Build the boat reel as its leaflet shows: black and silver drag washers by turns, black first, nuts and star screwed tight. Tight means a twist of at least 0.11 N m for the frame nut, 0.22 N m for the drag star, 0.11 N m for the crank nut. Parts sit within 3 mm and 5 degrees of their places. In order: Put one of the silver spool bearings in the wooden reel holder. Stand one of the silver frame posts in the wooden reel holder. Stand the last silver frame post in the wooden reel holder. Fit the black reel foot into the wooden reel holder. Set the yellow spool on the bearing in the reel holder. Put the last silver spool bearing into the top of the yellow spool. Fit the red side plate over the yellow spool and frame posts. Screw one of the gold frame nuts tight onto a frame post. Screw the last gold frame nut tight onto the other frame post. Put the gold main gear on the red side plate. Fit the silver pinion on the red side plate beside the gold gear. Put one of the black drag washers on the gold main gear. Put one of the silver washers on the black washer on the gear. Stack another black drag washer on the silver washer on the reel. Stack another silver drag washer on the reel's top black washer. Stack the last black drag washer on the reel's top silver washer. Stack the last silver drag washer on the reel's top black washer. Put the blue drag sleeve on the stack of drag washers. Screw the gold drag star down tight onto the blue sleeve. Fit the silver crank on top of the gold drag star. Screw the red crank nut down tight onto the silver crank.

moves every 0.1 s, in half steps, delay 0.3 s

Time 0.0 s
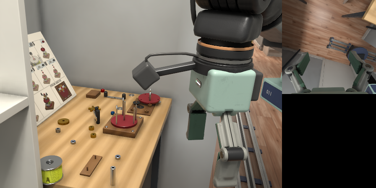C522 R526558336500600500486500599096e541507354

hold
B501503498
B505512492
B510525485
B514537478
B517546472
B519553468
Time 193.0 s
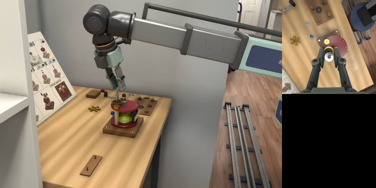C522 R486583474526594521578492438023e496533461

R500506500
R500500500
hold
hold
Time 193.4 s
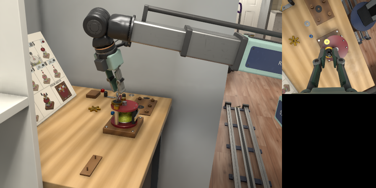C522 R486585474526594521578492438018e496535461

R500498500500500500504
R500500500
R500500500500500500514
hold
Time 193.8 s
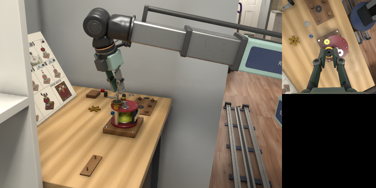C522 R486585474526594521578492438018e496535461

hold
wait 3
R500476500496492499500
R502454498492478499500
R509440493480450499500
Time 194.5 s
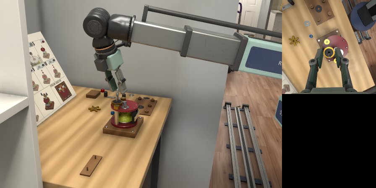C522 R486585474526594521578492438032e496535461

R514448488470422497500
R520476481466400498500
R523506475465392500500
R525532472467388504500
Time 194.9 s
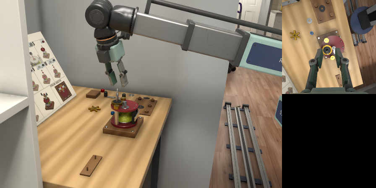C522 R487578473523596519588488455032e497529461

R525546474470388507500
R523556475474388510500
R520558477478394510500
R515552482484412509500
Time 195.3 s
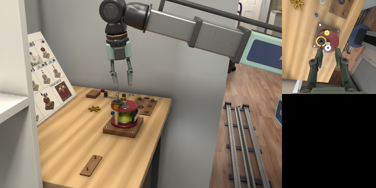C522 R491580469511599508595487530032e510528462

R510540488488436508500
R505524493493464505500
R503510496497484504500
hold
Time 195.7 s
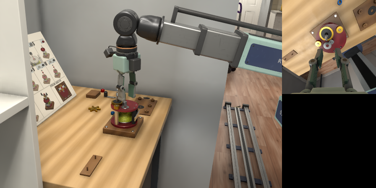C522 R494589466503600502567497574032e516535463

hold
hold
R500508500
R502516498
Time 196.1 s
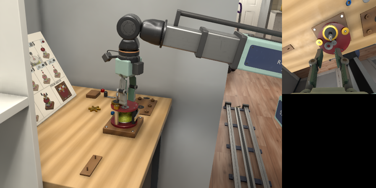C522 R495591465500600500559500581032e519537463

R502524498
R500524498
R500520500
R500514500
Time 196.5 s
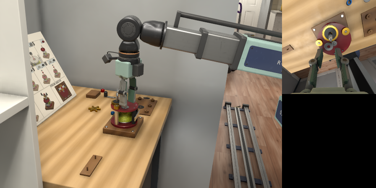C522 R495592465500600500559500581032e519538463

R504506503
R505502505
R507502505
R509502506
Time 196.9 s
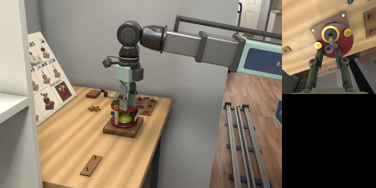C522 R495596465500600500559500581032e519541463

R511502506
R513502506
R516502511
R517502517
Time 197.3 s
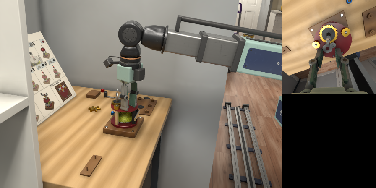C522 R496596466500600500559500581032e520541463

R516502523
R516504523
R514504523
R515504521
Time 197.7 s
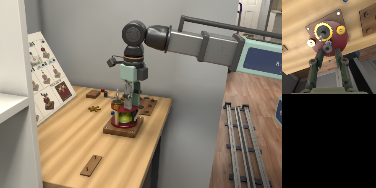C522 R499595467500600500559500581031e523541465

R511504518
R509504516
R508502512501500496500
R507502507501500494500
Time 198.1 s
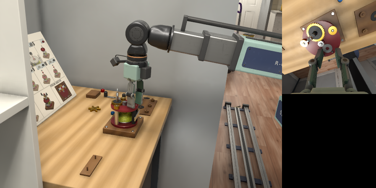C522 R501596470500600499559501581033e525542468

R505502507496500487500
R498502500489500482500
R496502501487500480500
R496500501489500482500
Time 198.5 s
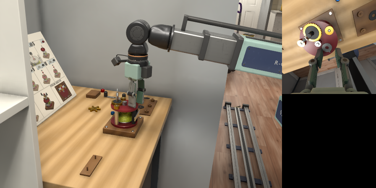C522 R502595472501600498559501581032e526541469

R498502500494500489500
R498502500497500493500
hold
hold
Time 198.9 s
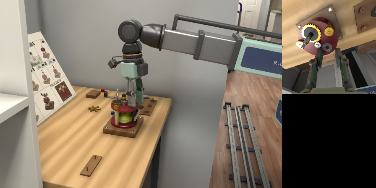C522 R501595472512599491559500581032e519542473

hold
R500502500500500500489
hold
hold
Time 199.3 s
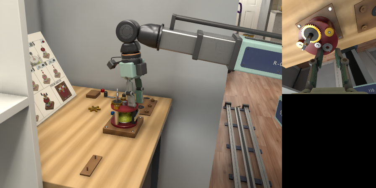C522 R501595472514599490559500581032e518542473

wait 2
R498500500
R498498498
R498496498
R500490498
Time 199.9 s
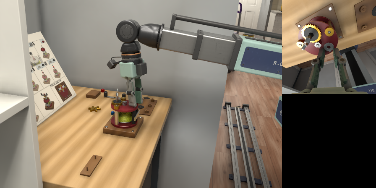C522 R501595472514599490559500581023e518542473

R500482500
R500482500
R500488500
hold
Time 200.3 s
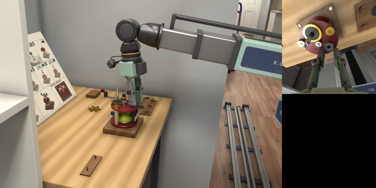C522 R501594472514599490559500581023e518541473

hold
hold
R500508500
R500514502
R500518502
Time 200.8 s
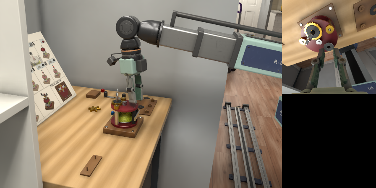C522 R501592472514599490559500581023e518539473

R500514502
R500510500
R500504498500500500508
R500502498
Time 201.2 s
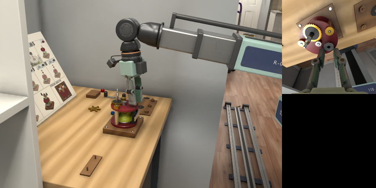C522 R501594472514599490559500581023e518541473

hold
hold
R498500502
R493500505
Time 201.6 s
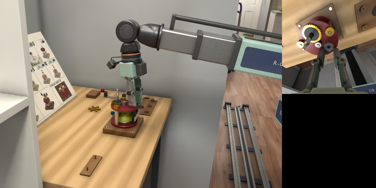C522 R501595472514599490559500581027e518542473

R488498508
R490502508
R495504505
hold
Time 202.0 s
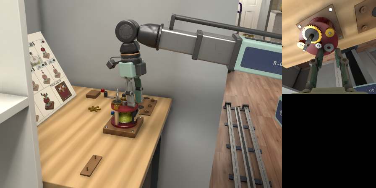C522 R501595472514599490559500581031e517542473

hold
R500504500500500500490
hold
hold
